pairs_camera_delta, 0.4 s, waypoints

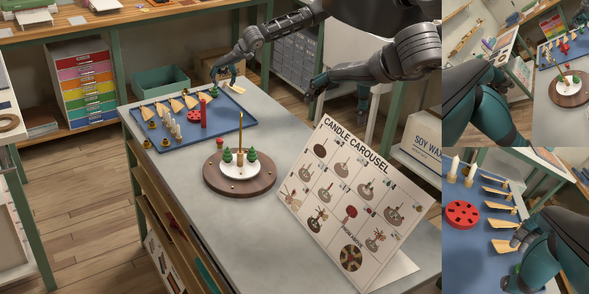R 12 -261 1820, -4 80 60, -99 -11 8, 44, tips 15 17 124, 24 76 125, 6 76 125, -10 40 66. L 253 -87 969, -13 74 66, 77 49 -40, 96, tips 15 12 123, 21 -106 124, 4 -106 125, -13 -107 122. Base. Camera 956, -1 -81 -58

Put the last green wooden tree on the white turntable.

R: position x=-30 y=-21 z=+62 rotation rx=-0.6 ry=+7.5 rz=+5.2 thumb thumb_x=+0 thumb_y=+0 thumb_z=+0 index index_x=+0 index_y=+0 index_z=+0 middle middle_x=+0 middle_y=+0 middle_z=+0 ring ring_x=+0 ring_y=+0 ring_z=+0 | L: position x=+0 y=+0 z=+0 | base forward=+0 left=+0 turn_left=+0.0
